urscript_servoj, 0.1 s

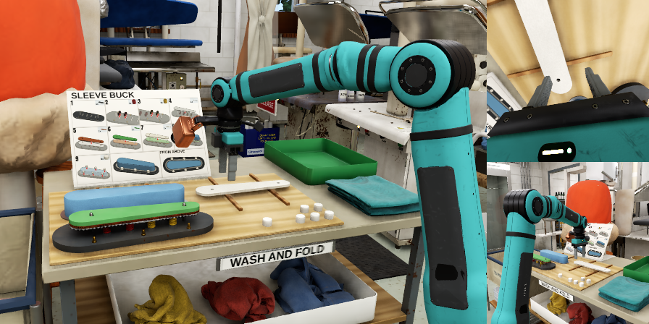R joints 9 10 95 0 74 -69, 749 -104 85, 0 1 -100, -86 50 0, 64. Base. Camera -37 863 490, 58 -76 -29, -79 -61 4
servoj([0.1524, 0.1829, 1.6620, 0.0076, 1.2932, -1.1962])
rq_move(106)
set_base([0.000, 0.000, 0.0000])

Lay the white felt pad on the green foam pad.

servoj([0.2292, 0.2046, 1.6679, -0.0014, 1.2649, -1.2710])
set_base([0.000, 0.000, -0.0001])
